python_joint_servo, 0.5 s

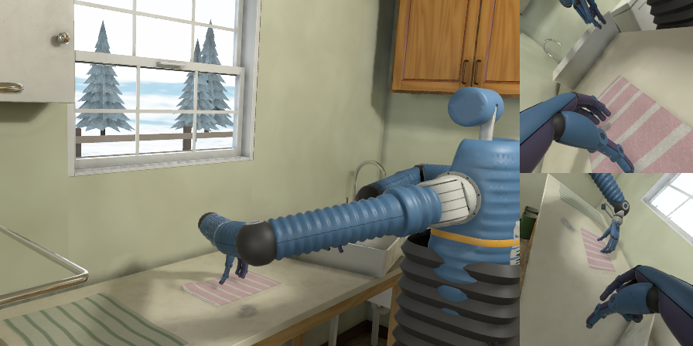R joints 82 41 -96 135 42 -62 60, 493 16 131, 6 6 -100, 70 70 8, 19, tips 17 17 144, 15 66 142, 7 36 77, -9 31 71. L joints 69 60 -81 92 114 -64 -69, 698 360 35, 0 -1 -100, 0 100 -1, 85, tips 15 8 141, 23 -91 142, 6 -92 142, -11 -92 138. Torso joints 452. Camera -521 1585 703, 66 -73 -16, -73 -68 5
right.servo_j([1.438, 0.709, -1.671, 2.362, 0.740, -1.082, 1.055])
right.gripper.move(0.019)
right.move_thumb(0.017, 0.017, 0.144)
right.move_index(0.015, 0.066, 0.142)
right.move_middle(0.007, 0.036, 0.077)
right.move_ring(-0.009, 0.031, 0.071)
left.servo_j([1.206, 1.043, -1.412, 1.602, 1.985, -1.109, -1.204])
left.gripper.move(0.085)
left.move_thumb(0.015, 0.008, 0.141)
left.move_index(0.023, -0.091, 0.142)
left.move_middle(0.006, -0.092, 0.142)
left.move_ring(-0.011, -0.092, 0.138)
torso.move(0.452)

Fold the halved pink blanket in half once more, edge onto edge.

right.gripper.move(0.018)
right.move_thumb(0.015, 0.017, 0.144)
right.move_index(0.015, 0.067, 0.142)
right.move_middle(0.007, 0.036, 0.079)
left.servo_j([1.199, 1.038, -1.437, 1.594, 1.989, -1.082, -1.222])
left.move_thumb(0.015, 0.008, 0.142)
left.move_index(0.023, -0.092, 0.142)
left.move_middle(0.006, -0.092, 0.143)
